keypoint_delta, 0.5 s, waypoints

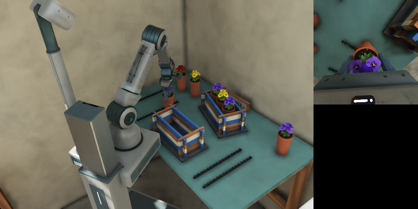R -19 1009 1490, -1 100 0, -32 -1 -95, 72. Base. Camera 1913, -5 59 81, 100 9 0

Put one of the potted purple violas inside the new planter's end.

R500468498498500494502501507 B500500500
